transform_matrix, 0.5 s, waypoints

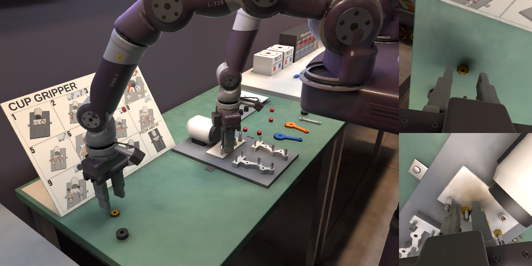R 373 85 34, 0 1 -100, 77 -64 0, 21. L 452 466 49, 0 0 -100, 10 -99 0, 39. Base. Camera -127 858 571, 54 -69 -47, -79 -61 -2
right matrix: 0.641 0.767 0.001 0.373 0.767 -0.641 0.006 0.085 0.005 -0.003 -1.000 0.034; gripper: 0.021
left matrix: 0.995 0.104 -0.004 0.452 0.104 -0.995 -0.004 0.466 -0.004 0.004 -1.000 0.049; gripper: 0.039
base: 0.000 0.000 0.000

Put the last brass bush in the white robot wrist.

right matrix: 0.638 0.770 0.002 0.374 0.770 -0.638 0.006 0.081 0.005 -0.003 -1.000 0.082
